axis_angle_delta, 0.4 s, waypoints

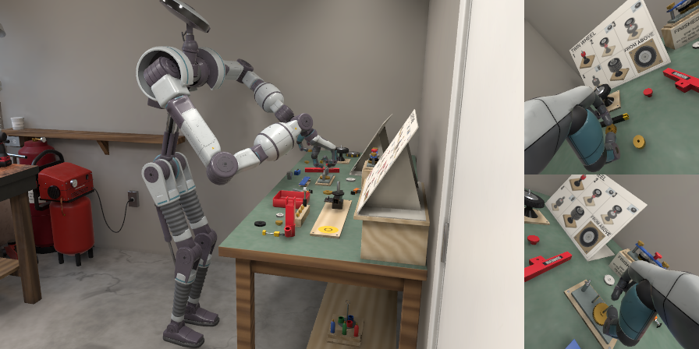R 679 116 919, 4 0 -100, 91 40 4, 6, tips 24 39 133, 26 77 135, 9 54 91. L 520 510 911, 12 6 -99, -95 -30 -13, 5, tips 24 -40 133, 28 -76 135, 9 -54 83. Base. Camera 1061 -2058 1455, -30 92 -25, 95 30 0

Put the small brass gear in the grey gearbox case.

right position: -0.8 -4.0 4.7; rotation: 0.33 -0.76 -0.56 4.5; gripper: 0.7; thumb: 0.0 0.0 0.0; index: 0.0 0.0 0.0; middle: 0.0 0.0 0.2
left position: 3.5 -7.9 4.8; rotation: 0.38 -0.82 -0.43 14.9; gripper: 0.0; thumb: 0.1 -1.4 -0.6; index: 0.2 1.4 -0.7; middle: 0.0 -0.2 -0.3
base: 0.0 0.0 0.0
